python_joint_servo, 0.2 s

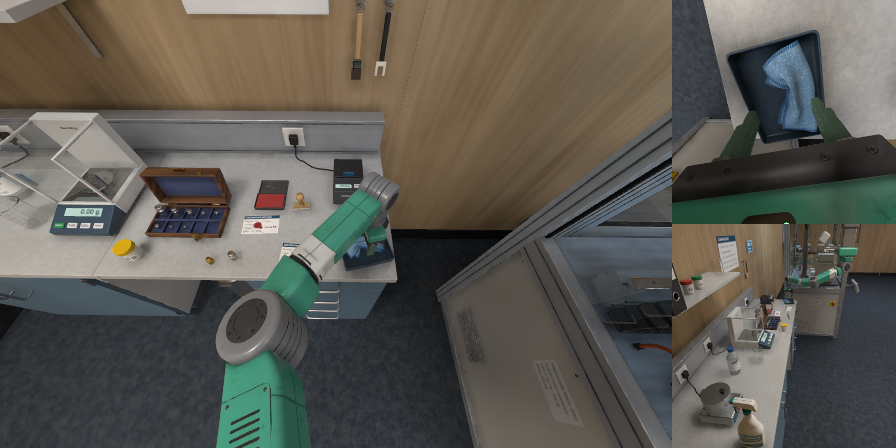R joints -25 66 79 68 -63 -90 36, 596 -96 69, 1 0 -100, 98 22 1, 68. Torso joints 252. Base. Camera 270 -1 673, 54 0 -84, -1 -100 0
arm.servo_j([-0.433, 1.147, 1.378, 1.192, -1.102, -1.577, 0.635])
arm.gripper.move(0.068)
torso.move(0.252)
base.move(0.000, 0.000, 0.000)

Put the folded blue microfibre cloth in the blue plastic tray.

arm.servo_j([-0.487, 1.182, 1.362, 1.322, -1.142, -1.666, 0.575])
arm.gripper.move(0.090)
